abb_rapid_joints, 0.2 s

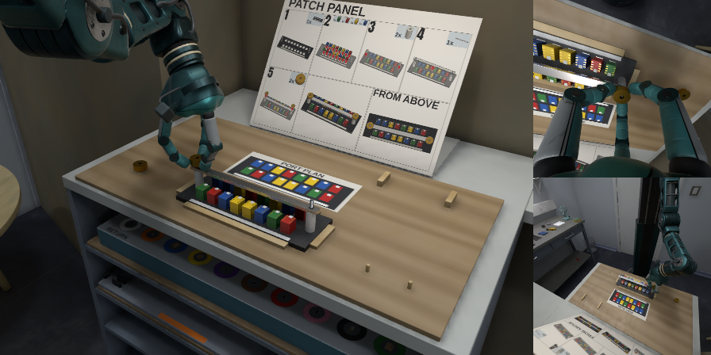R joints 5 38 49 -33 -110 -59, 530 -96 75, 0 0 -100, 66 75 0, 24, tips 0 -20 152, 18 10 152, -17 10 152. Torso joints 827. Base. Camera -178 -289 464, 86 9 -51, 10 -99 0
MoveAbsJ [5.0,38.2,48.8,-33.3,-109.7,-58.8], vmax, fine, tool0;
g_MoveTo 23.9;
Set_thumb [0.0,-20.1,152.4];
Set_index [17.8,10.3,152.1];
Set_middle [-17.4,10.0,152.4];
Set_torso [827.4];
Set_base [0.0,0.0,0.0];

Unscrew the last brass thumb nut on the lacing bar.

MoveAbsJ [3.4,30.5,62.8,-39.6,-99.5,-83.8], vmax, fine, tool0;
g_MoveTo 6.0;
Set_thumb [0.0,-9.1,147.4];
Set_index [4.8,3.3,145.1];
Set_middle [-3.4,2.0,145.4];
